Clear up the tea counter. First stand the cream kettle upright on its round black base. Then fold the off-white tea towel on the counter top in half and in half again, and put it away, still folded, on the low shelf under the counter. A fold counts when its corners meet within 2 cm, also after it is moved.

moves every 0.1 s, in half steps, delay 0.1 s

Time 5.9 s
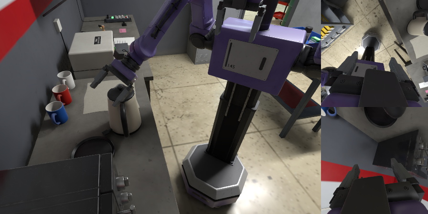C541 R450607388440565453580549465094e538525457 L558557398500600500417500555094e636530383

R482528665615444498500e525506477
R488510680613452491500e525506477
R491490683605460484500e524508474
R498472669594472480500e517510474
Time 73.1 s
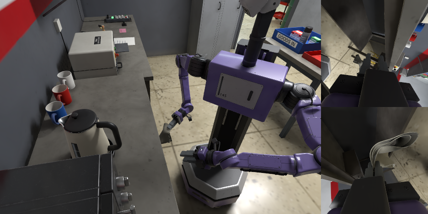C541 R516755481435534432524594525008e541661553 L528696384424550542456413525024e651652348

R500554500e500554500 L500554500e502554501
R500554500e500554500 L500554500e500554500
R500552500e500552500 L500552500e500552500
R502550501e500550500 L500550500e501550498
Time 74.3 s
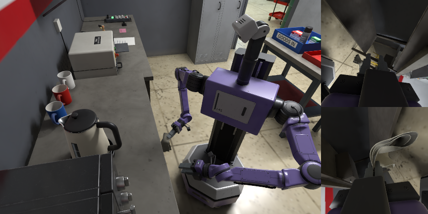C541 R516781481435534432524594525008e541686553 L528722384424550542456413525024e651678349

R500552500e500552500 L501550498e500550500
R500550500e500552500 L500550500e500550500
R500548500e497550501 L500548500e500550500
R500542500e497544503 L500544500e501548498
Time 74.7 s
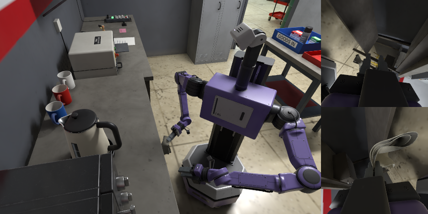C541 R516789481435534432524594525008e541695554 L528730384424550542456414524024e651686348

R500534500e497538503 L500534500e501540498
R500526500e497528501 L500526500e501530498
R500516500
L500508500
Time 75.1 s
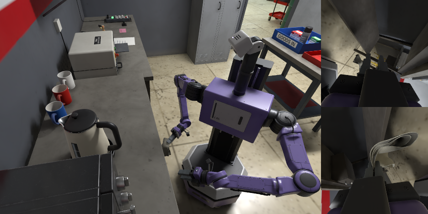C541 R516794481435534432524594525008e540700554 L528735384424550542456413524024e651692348

hold
hold
hold
hold
R480496491499502502500e480504495
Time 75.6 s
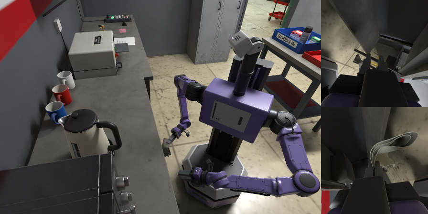C541 R516794481435534432524594525008e540700554 L528736384424550542456413525024e651692348

R453492482e461502491
R418484467497506503500e447500488
R392480458497506503500 L500500500
R376476450494508504500
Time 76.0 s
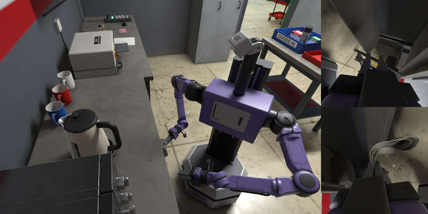C541 R506792477433533433523595523008e533700552 L528736384424550542456414524024e651692348

R370476448496508505500
R367478449496508505500
R367480449496508505500
R367484451496510505500
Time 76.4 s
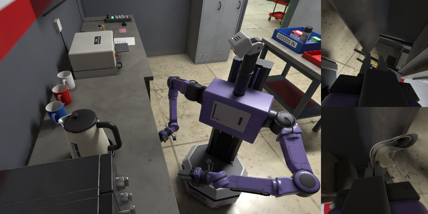C541 R484789469429529435521596520008e526702549 L528736384424550542456414525024e651692348

R366490453496510505500
R365496455496510505500
R365502457496508505500
R364506459497508503500
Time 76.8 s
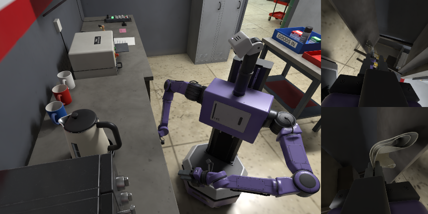C541 R461788461425525438519597516008e521708543 L528736384424550542456414525024e651692348

R363510460497510503500
R363512460497510503500
R370518461497510503500
R397544468501508496500
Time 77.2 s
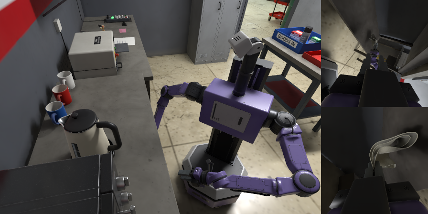C541 R438790455422522442518598513008e515716533 L528736384424550542456414525024e651692348

R436576477508506490500
R484598490512502483500
R521602501516500478500
R548594508517500476500
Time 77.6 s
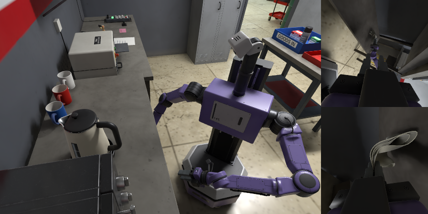C541 R431803452422530445525595517008e513724523 L528736384424550542456414525024e651692348

R562582511519500475500
R568572511519500475500
R568564511517500474500e514502509
R561554509514500477500
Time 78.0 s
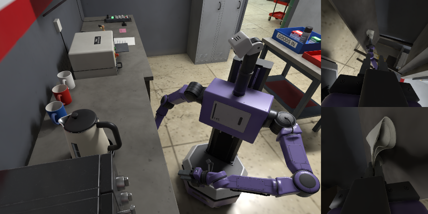C541 R442815454427546449538589527008e517726524 L528736384424550542456414525024e651692348

R552546510514500479500
R534532506
R518516504
hold
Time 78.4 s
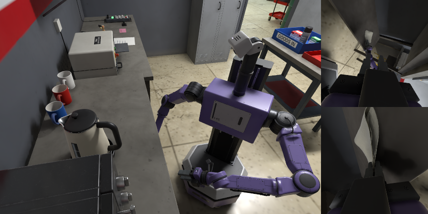C541 R448822455432555452546583532008e517726524 L528736384424550542456413525024e651692348

hold
R500500500
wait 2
R500492500500500500510
R502486501500500500512
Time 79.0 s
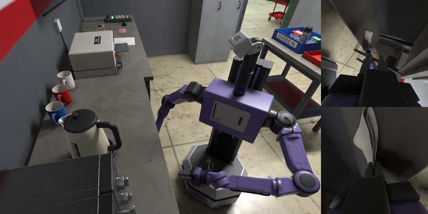C541 R449822455432556452546583532018e518726524 L528736384424550542456414525024e651692348

R512484508
R526488517
R539492528
R549490536500500500508
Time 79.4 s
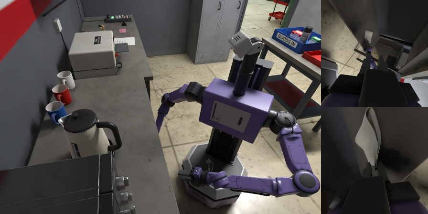C541 R452819457432556452546583532020e518724528 L528736384424550542456413525024e651692348

R559480542503500499500
R564464548503500497512
R564436548504500495500
R559412544505500493511
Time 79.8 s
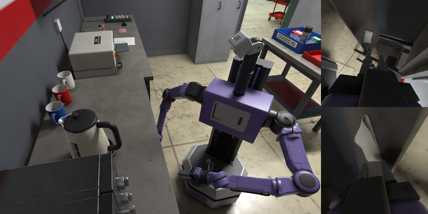C541 R462814465433558453547582533040e519716537 L528736384424550542456413524024e651692348

R554396540505500491500e466376554
R551396535508500490505e465374541
R544412526507498492500e474394527
R535434516505498493500
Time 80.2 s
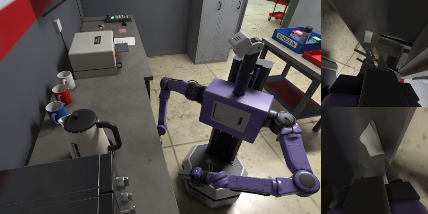C541 R471798471436563455552578536056e514695545 L528736384424550542456413524024e651692348

R520460509
hold
hold
hold
